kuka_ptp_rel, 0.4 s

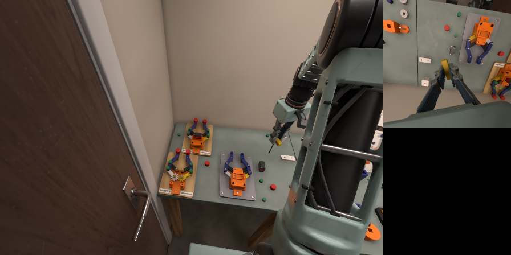R joints 5 32 -12 100 9 48 -44, 517 -122 972, 0 0 -100, -39 92 0, 14. Torso joints 400. Base. Camera -1 146 1537, 68 10 -73, 14 -99 0

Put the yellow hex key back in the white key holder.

PTP_REL {A1 4.13, A2 2.40, A3 4.04, A4 -4.90, A5 -2.83, A6 2.37, A7 -14.69}
GRIP(0.0)
